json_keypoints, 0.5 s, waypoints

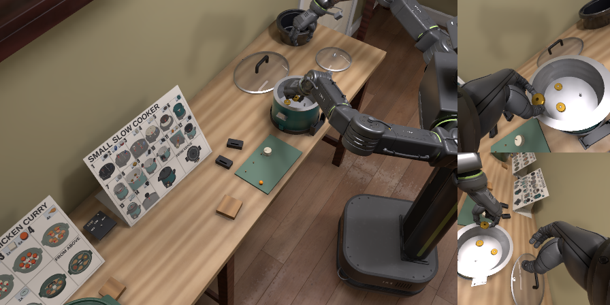R 563 -199 320, -1 0 -100, 87 49 -1, 35, tips 13 15 104, 20 63 105, 5 63 105, -8 34 55, -18 33 50. L 555 -51 179, -9 -14 -99, -87 49 1, 12, tips 13 -22 104, 13 -55 105, 6 -38 53, -8 -35 48, -18 -35 43. Base. Camera 568 1144 1399, 12 -59 -80, -98 -19 0
{"right": {"points": [564.1, -199.2, 440.0, 539.0, -212.5, 320.2, 587.3, -185.1, 319.9], "thumb": [12.9, 15.2, 104.3], "index": [19.7, 63.5, 105.0], "middle": [5.3, 63.1, 105.1], "ring": [-8.5, 33.8, 55.3], "little": [-17.6, 32.9, 49.8]}, "left": {"points": [565.8, -33.6, 297.1, 540.6, -43.0, 179.1, 568.8, -58.7, 178.7], "thumb": [13.0, -21.6, 104.5], "index": [13.2, -55.1, 105.1], "middle": [5.8, -37.9, 53.1], "ring": [-8.3, -35.3, 47.7], "little": [-18.3, -34.9, 42.8]}, "base": [0.0, 0.0, 0.000]}

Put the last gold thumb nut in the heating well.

{"right": {"points": [563.9, -199.8, 440.2, 538.3, -213.1, 320.3, 587.4, -185.3, 320.0], "thumb": [12.7, 15.2, 104.3], "middle": [5.3, 63.2, 105.2], "ring": [-8.5, 33.6, 55.4], "little": [-17.6, 32.9, 49.6]}, "left": {"points": [528.1, -122.6, 226.8, 506.3, -131.6, 108.7, 521.5, -144.7, 108.6], "thumb": [13.5, -32.7, 101.1], "index": [14.6, -43.9, 102.0], "ring": [-8.3, -35.4, 47.6], "little": [-17.8, -34.1, 43.3]}, "base": [-0.3, -0.1, 0.000]}
